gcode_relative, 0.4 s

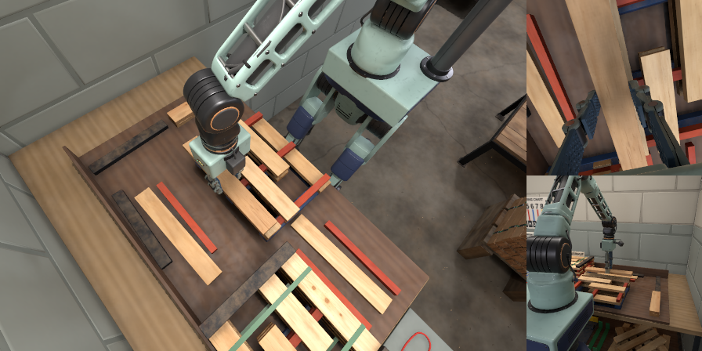R 540 -15 954, -3 0 -100, -100 0 3, 44. Base. Camera 686 197 1535, -34 -25 -91, -73 68 8

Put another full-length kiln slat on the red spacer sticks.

G91 G1 X-97.4 Y5.1 Z11.8 A0.0 B0.0 C0.0 S35.0
